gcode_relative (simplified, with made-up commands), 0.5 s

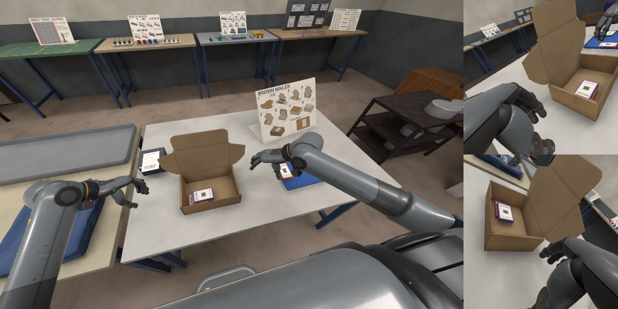R 456 -252 921, 1 -1 -100, 69 72 0, 96, tips 17 -13 122, 29 106 123, 6 107 124, -18 107 121. L 453 244 935, -17 -29 -94, -87 50 0, 36, tips 17 -20 123, 26 -73 125, 6 -73 124, -15 -73 121. Base. Head -14 49. Camera 126 -19 1460, 64 -16 -75, -25 -97 0

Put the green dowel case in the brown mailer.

T1 G91 G1 X22.6 Y-118.1 Z-2.5 A0.3 B0.0 C-17.9 S96.0
T2 G91 G1 X0.0 Y0.0 Z0.0 A0.0 B0.0 C0.0 S36.7
